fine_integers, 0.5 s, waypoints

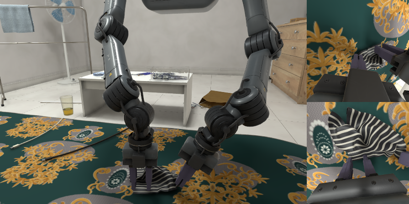R 487 -24 174, 7 2 -100, -19 98 0, 33. L 463 89 192, 7 -45 -89, -7 -89 45, 3. Base. Camera 977 156 584, -92 -26 -29, -27 96 -1
48653,-2395,17449,-3002,30578,135,3296,46301,8904,19220,26699,-762,1124,285,0,0,0

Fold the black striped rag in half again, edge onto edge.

48739,-2187,16301,-2694,30578,108,3394,46317,8893,19230,26694,-761,1120,601,-1,-2,-1
